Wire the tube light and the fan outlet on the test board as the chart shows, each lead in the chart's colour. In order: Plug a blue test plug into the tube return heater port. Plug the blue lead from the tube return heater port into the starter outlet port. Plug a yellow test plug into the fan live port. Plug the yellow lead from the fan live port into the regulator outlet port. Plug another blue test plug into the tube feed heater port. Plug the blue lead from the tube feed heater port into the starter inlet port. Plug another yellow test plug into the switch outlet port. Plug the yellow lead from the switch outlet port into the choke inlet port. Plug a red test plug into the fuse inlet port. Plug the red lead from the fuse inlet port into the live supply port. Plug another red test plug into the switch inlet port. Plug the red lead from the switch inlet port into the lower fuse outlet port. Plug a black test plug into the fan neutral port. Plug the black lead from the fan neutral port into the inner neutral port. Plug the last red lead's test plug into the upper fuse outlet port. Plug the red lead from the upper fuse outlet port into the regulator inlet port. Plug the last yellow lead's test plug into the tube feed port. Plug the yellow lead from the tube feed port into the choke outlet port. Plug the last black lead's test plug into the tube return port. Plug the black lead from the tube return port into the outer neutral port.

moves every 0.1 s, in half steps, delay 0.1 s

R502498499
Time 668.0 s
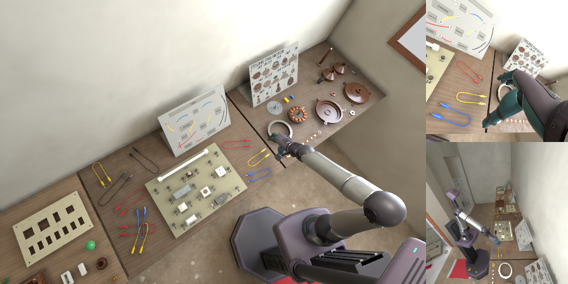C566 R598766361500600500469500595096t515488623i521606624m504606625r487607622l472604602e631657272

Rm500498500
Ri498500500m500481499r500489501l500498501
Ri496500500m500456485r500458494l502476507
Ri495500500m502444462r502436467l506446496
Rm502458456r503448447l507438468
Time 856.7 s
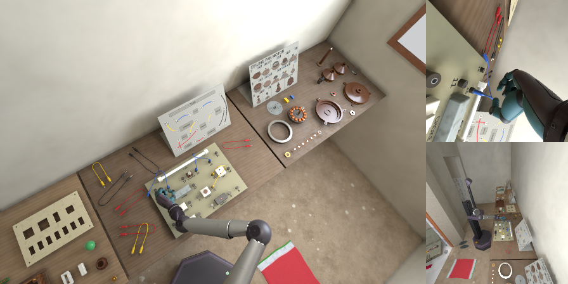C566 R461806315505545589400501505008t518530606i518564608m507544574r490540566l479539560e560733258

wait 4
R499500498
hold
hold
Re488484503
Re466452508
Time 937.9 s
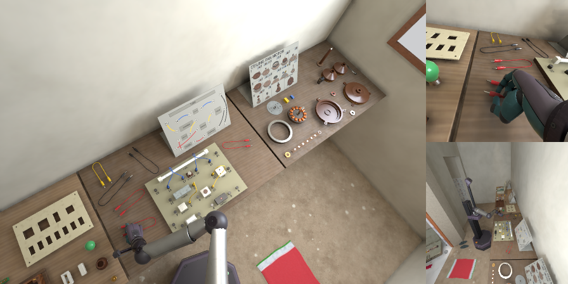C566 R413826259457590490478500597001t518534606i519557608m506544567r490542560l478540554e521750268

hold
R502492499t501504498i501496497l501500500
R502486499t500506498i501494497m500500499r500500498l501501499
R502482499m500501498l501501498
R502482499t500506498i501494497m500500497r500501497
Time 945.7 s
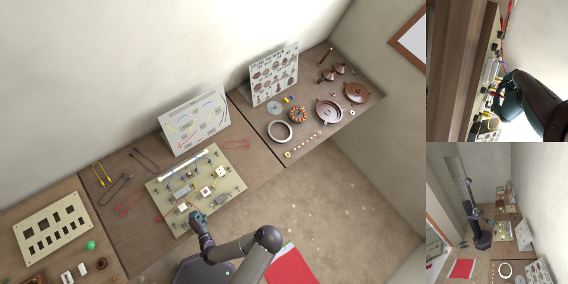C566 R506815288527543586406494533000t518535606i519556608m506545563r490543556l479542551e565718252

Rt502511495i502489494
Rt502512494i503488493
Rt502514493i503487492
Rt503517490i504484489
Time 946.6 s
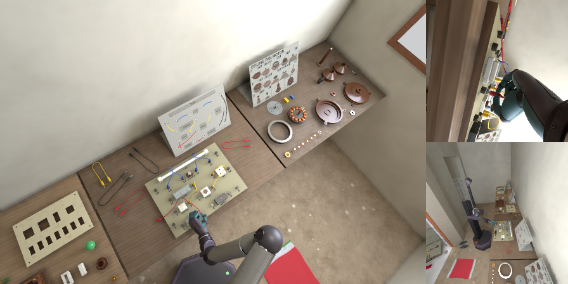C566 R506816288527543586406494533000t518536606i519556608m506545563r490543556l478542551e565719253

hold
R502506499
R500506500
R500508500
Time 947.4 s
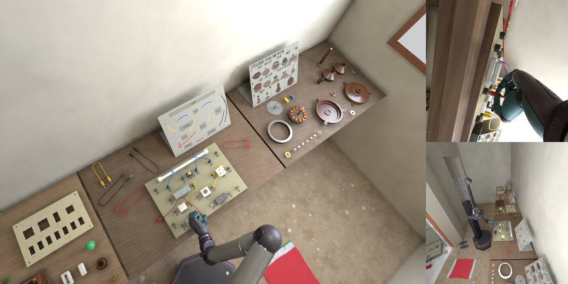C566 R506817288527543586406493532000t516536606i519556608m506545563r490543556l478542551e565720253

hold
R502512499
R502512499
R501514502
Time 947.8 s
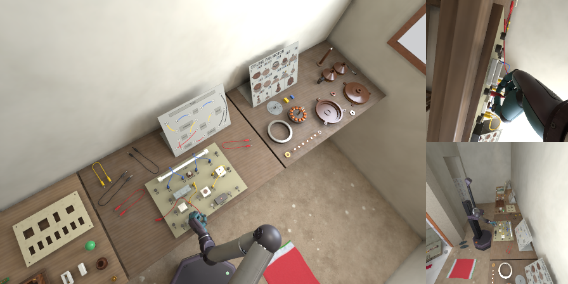C566 R506818288527543586406493532000t516536606i519556608m506545563r490543556l478542551e565721253

R501514502
R503514501
hold
hold
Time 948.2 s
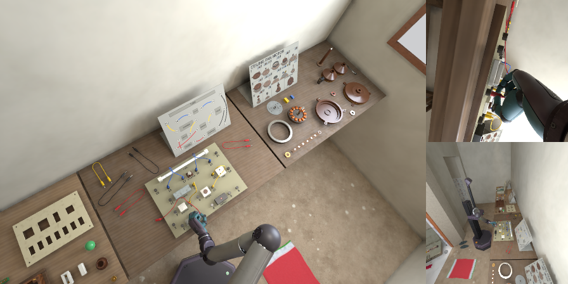C566 R506819288527543586406493532000t515536606i519556608m506545563r490543556l478542551e565722254

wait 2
R503504501t503510495i502490494
R503500501t501500500i500499500
R503498501t500498500i500502500
R503496501t500496500i500504500
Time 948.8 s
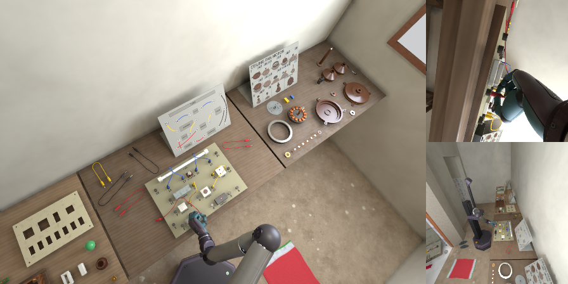C566 R506819287527544586406494532001t515535606i518557608m506545563r490543556l478542551e564722254

R502492499t500494500i499507500m500499503r500499502l500499501
R499488494t501493501i499507500m500498506r500498504l501498505e507494495
R496478486t502498501m500498507r500499503l500499504
R496470480i500501500m500499507r500499506l501498504
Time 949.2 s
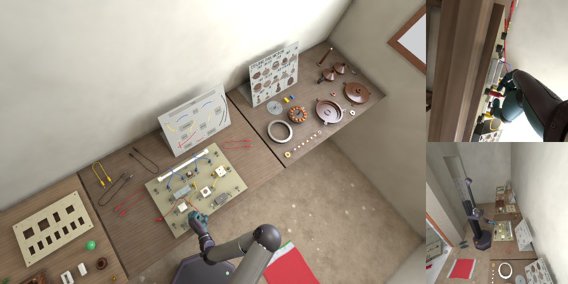C566 R506817287527544586406494533011t516528606i518565608m506543568r490541559l479540554e565721253

R495458478i500499500m500500505l500499504
R495450478r500499505l500499504
R496446480r500500502
R496448485m500500501r500500502l500500502e499450478
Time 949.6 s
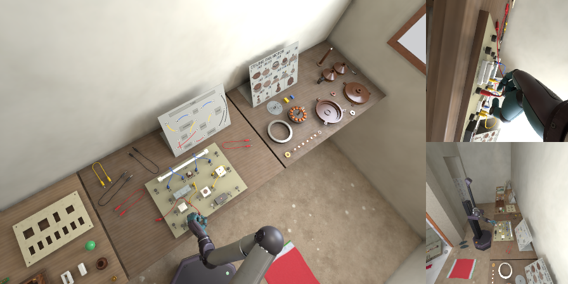C566 R505810284527543586406494533009t517530607i518564608m507543573r490540565l478539558e564714251

R497464488r500500501
R499480494
hold
hold
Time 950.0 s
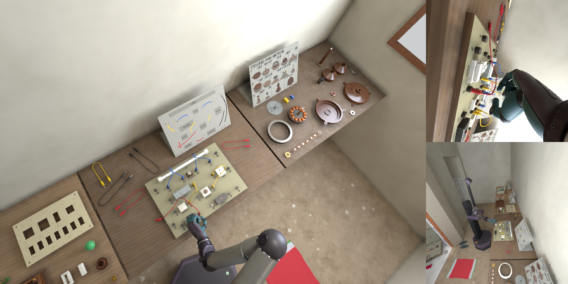C566 R505805283527544586406494533008t517530607i518564608m507543574r490540566l478539560e565709249

hold
R489496496496504502500t500498500i500502500
R476492491489510505500
R459486485482516508500
R446482480474520511500
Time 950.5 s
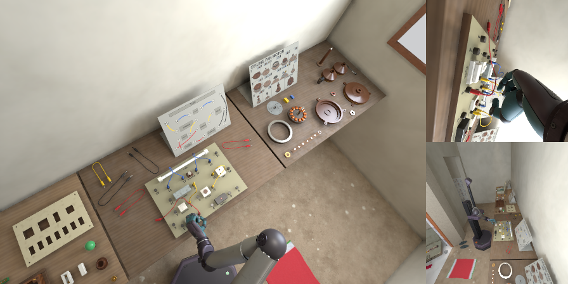C566 R503805282529547584407493536011t517529607i518566608m507543574r490540566l478539560e562708250

R439480478471524513500e457478512
R435482476470526515500
R435484476470524517500
R436488477471524519500
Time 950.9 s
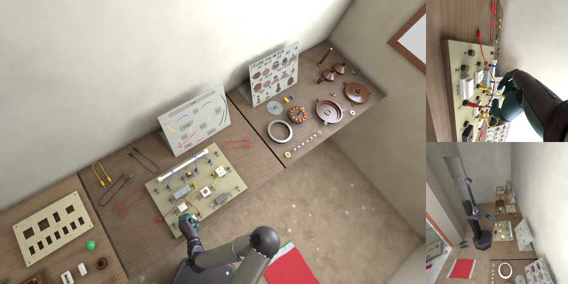C566 R493803279535562570413493549011t517528607i518566608m507543574r490540566l478539560e555705252

R438490481472524521500e468498512
R440492482472524521500
R443496483473524523500
R442498481473524524500e485518515
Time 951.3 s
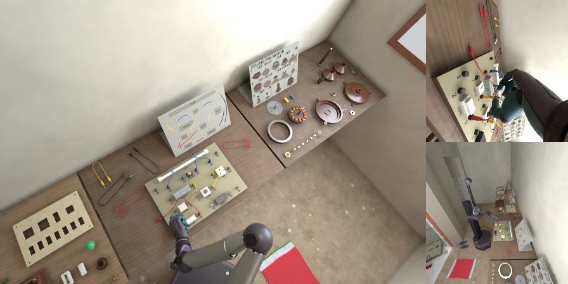C566 R482802275536576554422493562011t517528607i518566608m507543574r490540566l478539560e550704254

R440502482474522526500
R436504484475522528500
R435506486477520527500e482540525
R434510489478520529500
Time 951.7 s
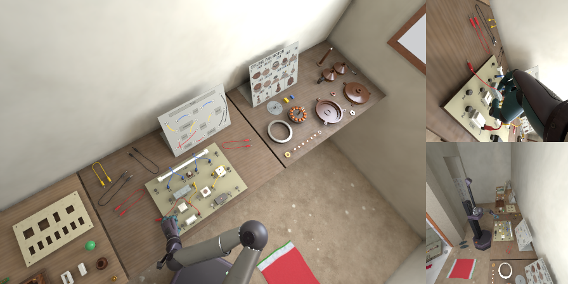C566 R472803272530588538432492572011t517528607i518566608m507543574r490540566l478539560e547709257

R436514493478520531500
R439516496481520532500
R443518498481520532500e494560522
R450520500484520533500
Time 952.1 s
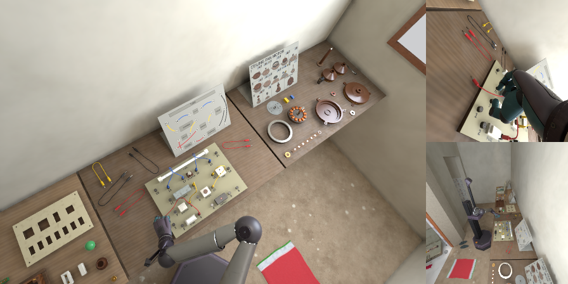C566 R462805270519595525441490580011t517528607i518566608m507543574r490540566l478539560e545715260

R459524505484522533500
R467524510486522532500
R477528517486522532500
R485530526487522532500e531568502
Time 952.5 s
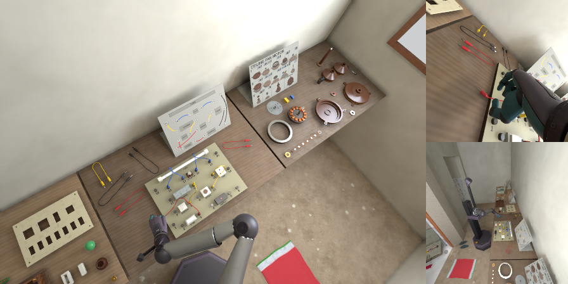C566 R453810271502599514454489588011t517528607i518566608m507543574r490540566l478539560e546728263

R493538534487524532500
R495544539489524531500
R501550532490518528500
R504552520494508522500e537568489
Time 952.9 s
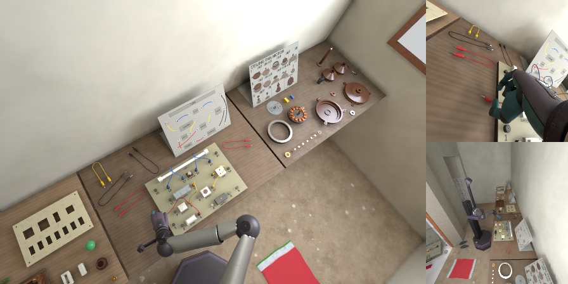C566 R451816277485599507469488594011t517528607i518566608m507543574r490540566l478539560e552739263

R507546506496502515500
R506536499498500510500
R504520498
hold
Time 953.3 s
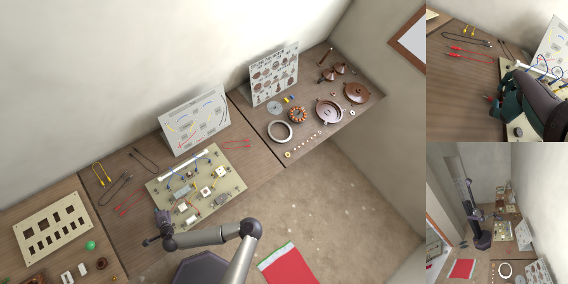C566 R451823278477597505472489595011t517528607i518566608m507543574r490540566l478539560e556747261

R501504497
hold
hold
hold
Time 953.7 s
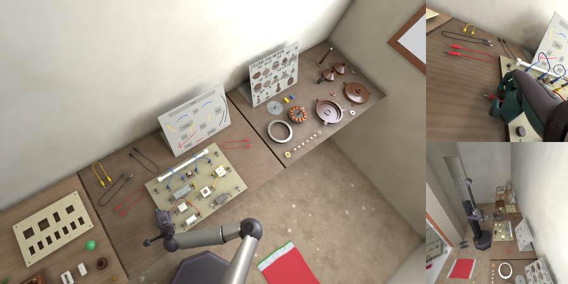C566 R451824278476597505472488595011t517528607i518566608m507543574r490540566l478539560e556747261

hold
R502502499
R502506499
R504510500
R503512501
R503512501
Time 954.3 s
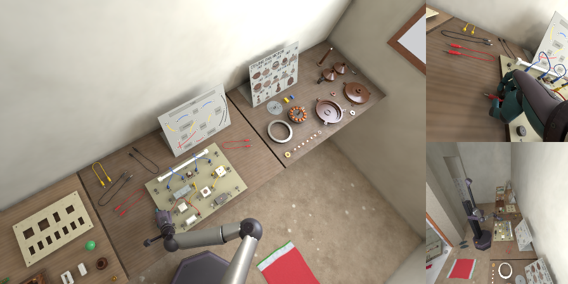C566 R451826278476597505472488595011t517528607i518566608m507543574r490540566l478539560e556748261

R502512499
R502512499
R504512498
R502512499
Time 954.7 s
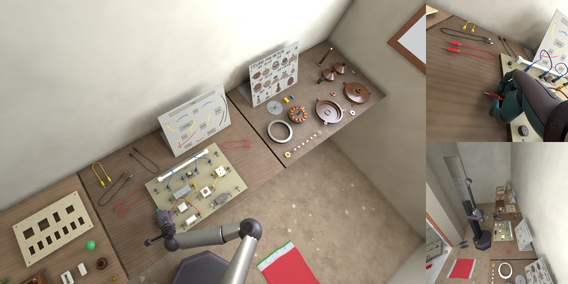C566 R452828278476597505472488595011t517528607i518566608m507543574r490540566l478539560e556749261

R502510499
hold
R502504499
hold
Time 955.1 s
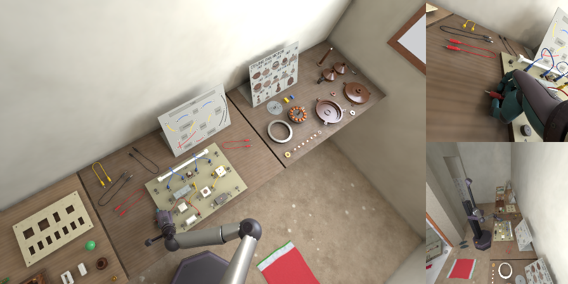C566 R452829278476597505472488595011t517528607i518566608m507543574r490540566l478539560e556750261

hold
hold
Rt500501500i500499500
Rt500505500i500495500
R501500497
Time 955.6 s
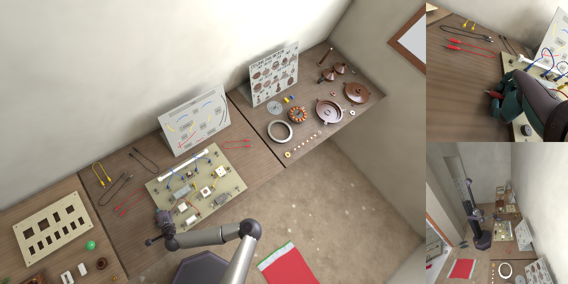C566 R452830278476597505472488595010t517529607i518565608m507543574r490540566l478539560e556750261

Ri500495500
Ri500495500
Rt500501500i501495500
Rt500497500i501495500
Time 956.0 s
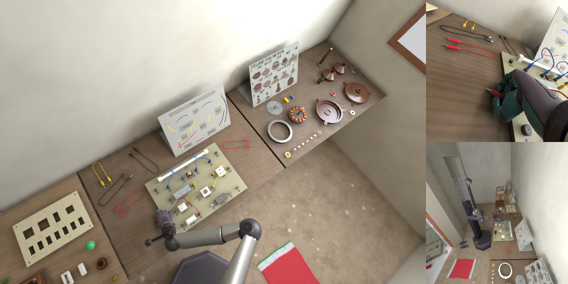C566 R452830278477597505472488595003t517533607i518559608m507543574r490540566l478539560e556750261

Rt500500499i500498499
Rt501504498i501496498m500500498r500500498l501500498
Rm500500497r500500497
Rm500500497l501500497
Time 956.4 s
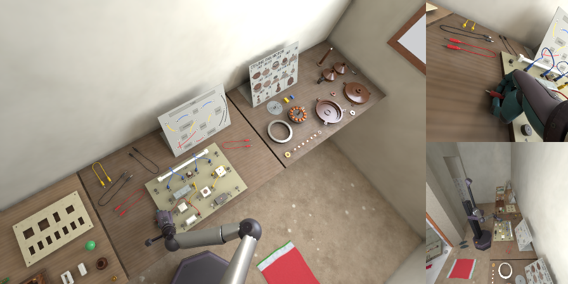C566 R452830278476597505472488595002t517533606i519557608m507543573r490541565l479539559e556750261

Rt500504498i500496498m500500497r500500497l501500497
Rm500500497r500500497
Rm500500497l500500498
Rm500500497r500500497l500500498
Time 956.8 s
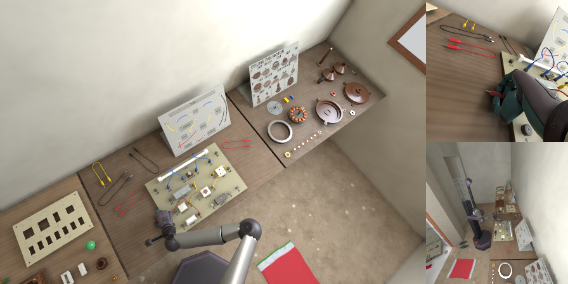C566 R452830278476597505472488595001t517534606i519556608m507543570r490540562l480539556e556751261

hold
Rm500500497r500501498l500501498
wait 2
R501494497m500501499r499501499l500501499
R501490497
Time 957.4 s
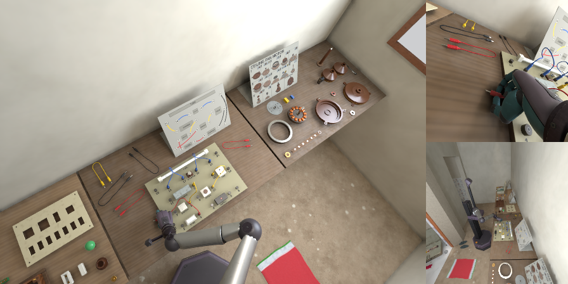C566 R452830278476597505472488595001t517534606i519556608m507543565r490541558l479540553e556750261

R502484499
R502482499e507494497
R502478499
R499478498
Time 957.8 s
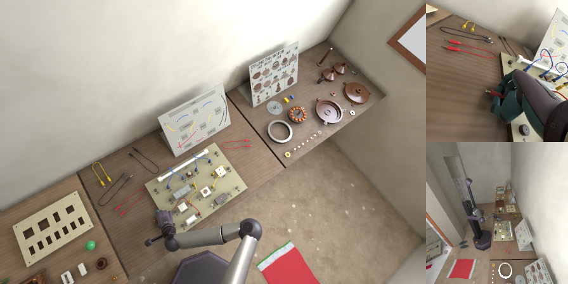C566 R452828278476597505472488595001t517534606i519556608m507544564r490542558l479541552e557749261

R500484500
hold
hold
R501498497
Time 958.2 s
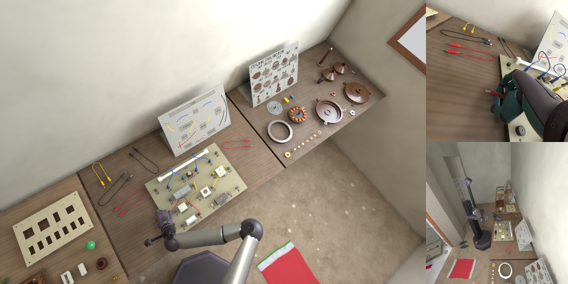C566 R452825278476597505472488595001t517534606i519556608m507544564r490542558l479541552e557748261

hold
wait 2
R501494497t501505498i501494498
R501488497t501509496i502491495m500500501l500500501
R499482498t502514493i503487492
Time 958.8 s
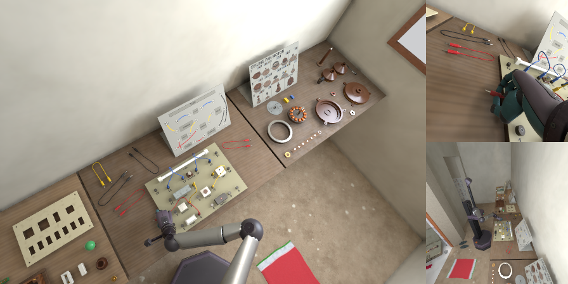C566 R452825278476597505472488595001t517534606i519556608m507544564r490542558l478541552e557747261

R501480497m500500499r500501499l500501499
R501482497t502514493i503487493
R502484499m500501498r500501498
R502488499
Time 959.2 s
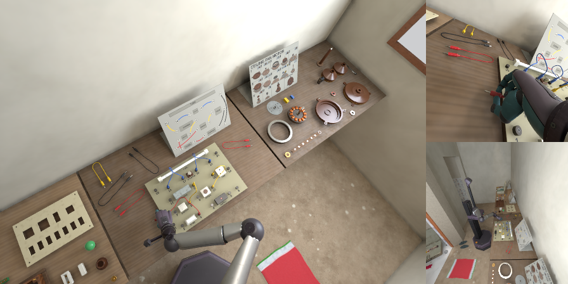C566 R452822278476597505472488595000t517535606i519556608m507544564r490543557l478542551e557745261

hold
hold
hold
R503486497501498497500
R507472495499494494500
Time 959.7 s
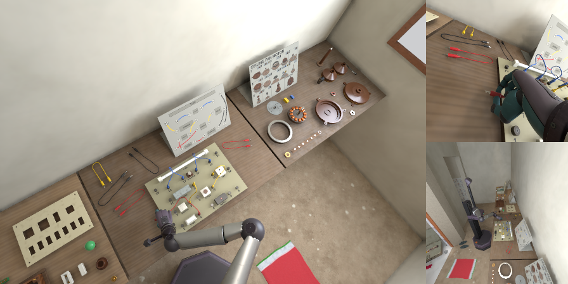C566 R452821278476597505472488595000t517535606i519555608m507545563r490543556l478542551e557744261

R515452494502490488500e505442496
R524438494502488484500
R532430493504484479500
R538432492505482476500e510398478
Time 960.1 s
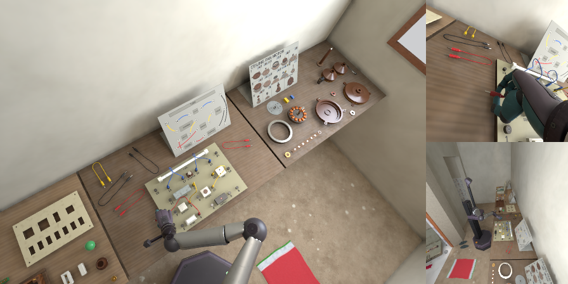C566 R454815278481598505467490594000t517535606i519555608m507545563r490543556l478542551e558736260

R546436491508480473500
R555442492508478473500
R561448491511478474500e528410453
R565452490511478476500
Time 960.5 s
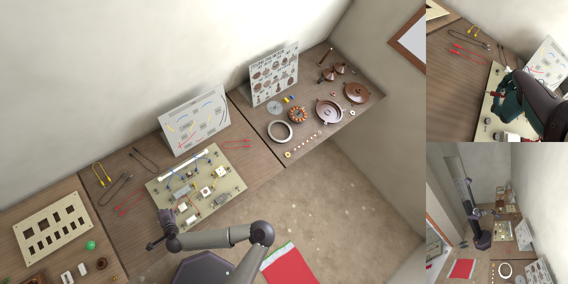C566 R463803276497600508454492589000t517535606i519555608m507545563r490543556l478542551e561715254

R568458491511478476500e535428444
R570462492513478475500
R573466493514478477500
R575468492516478476500
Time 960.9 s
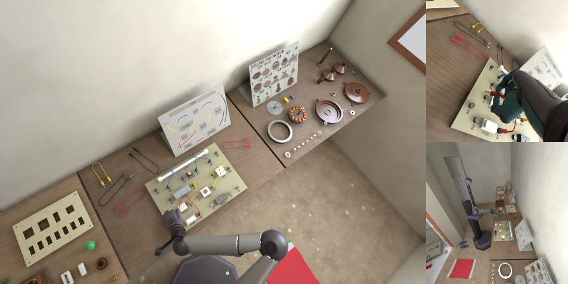C566 R475796276509598515442493581000t517535606i519555608m507545563r490543556l478542551e567703244

R576474496516476476500e537446428
R575480503518474477500
R576490509520474476500
R574498516523474477500
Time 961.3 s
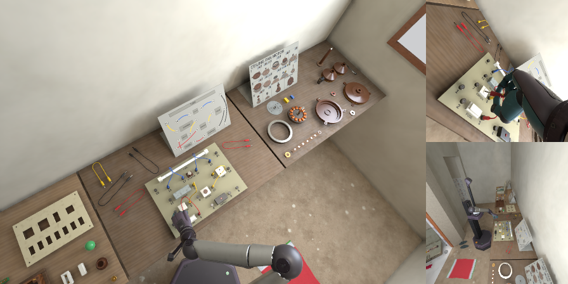C566 R486792276519595525432494573000t517535606i519555608m507545563r490543556l478542551e571696235

R574502521523472477500e541494448
R574504525524472479500
R573504528524472481500
R571504528526472480500
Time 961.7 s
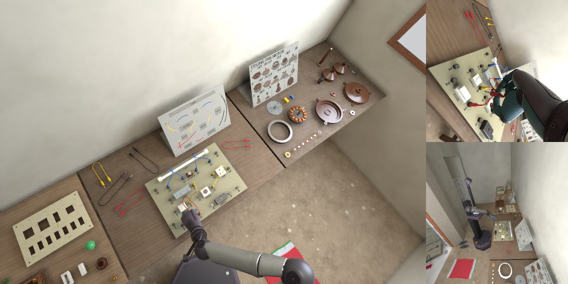C566 R500792280526587542420495559000t517535606i519555608m507545563r490543556l478542551e580694224

R569504529527472482500e560534446
R565504531528472484500
R562504532530472485500
R558506534530472485500
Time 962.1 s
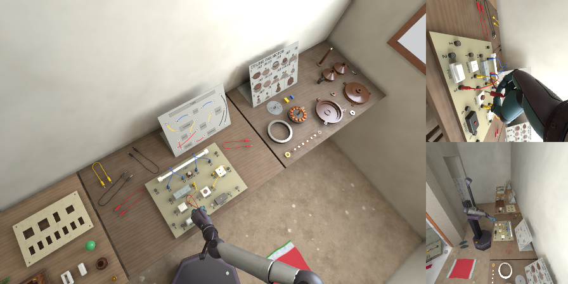C566 R511792286526576559411496545000t517535606i519555608m507545563r490543556l478542551e590701215

R550516535531472487500
R544526538531474487500
R540538537532474488500e564634455
R536548539533476490500
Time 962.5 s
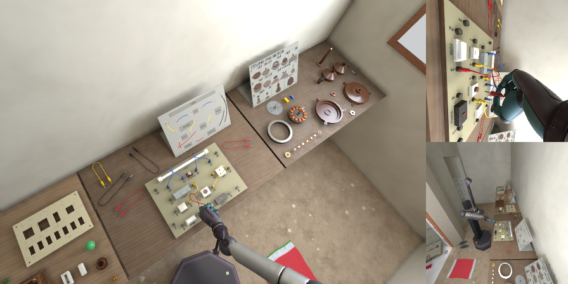C566 R520795293521562575404496529000t517535606i519555608m507545563r490543556l478542551e600716207

R528560536527480493500
R517568530519486494500
R507568521512492497500
R498562512
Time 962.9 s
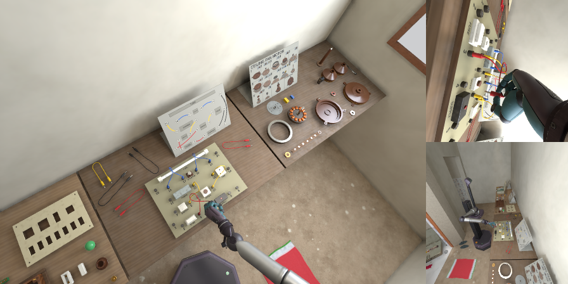C566 R524804299515550586402497518000t517535606i519555608m507545563r490543556l478542551e606739202

R498548505
R496534500
R497520499
hold
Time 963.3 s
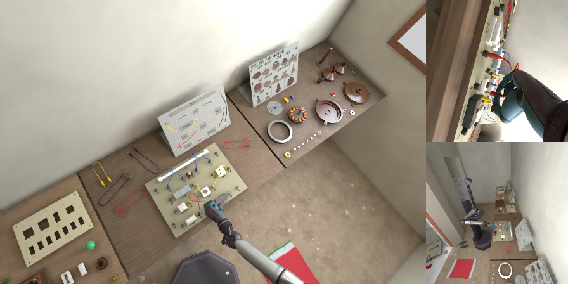C566 R524812301514548587402497517000t517535606i519555608m507545563r490543556l478542551e606748202

hold
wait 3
R497500497
R494502496
R493504494
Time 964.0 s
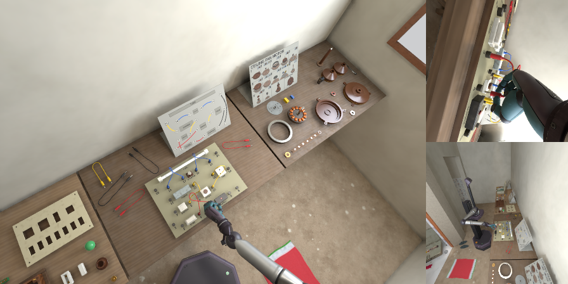C566 R523813300514548586402497517000t517535606i519555608m507545563r490543556l478542551e606748202

R493504494
R496506495
R497506497
R498508496
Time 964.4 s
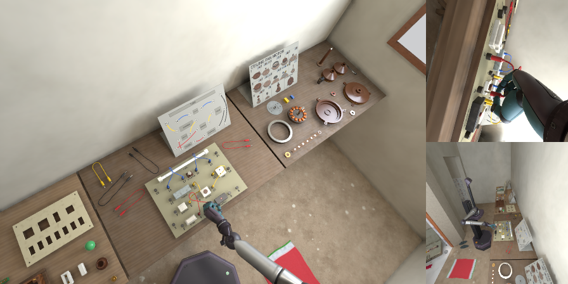C566 R523814300514548586402497517000t517535606i519555608m507545563r490543556l478542551e606749203

R499508498
R499508498
R497506499e499496507
R497506499
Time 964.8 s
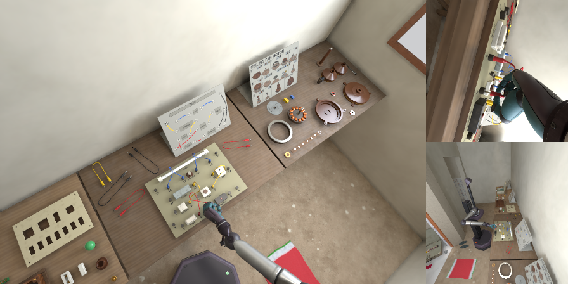C566 R522815300514548586402497517000t517535606i519555608m507545563r490543556l478542551e605750203

R499506498
R499506498
hold
hold
